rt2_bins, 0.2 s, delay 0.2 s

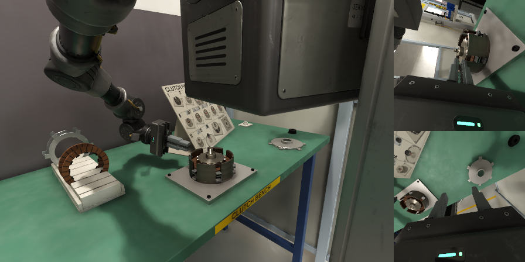R 442 -281 242, 0 0 -100, 0 -100 0, 58. L 407 72 91, -76 -63 -18, 14 11 -98, 6. Base. Camera -177 302 328, 87 -40 -29, -43 -90 -4

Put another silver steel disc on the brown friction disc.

0 128 128 128 128 128 128 122 130 133 142 132 121 127 204 128 128 128
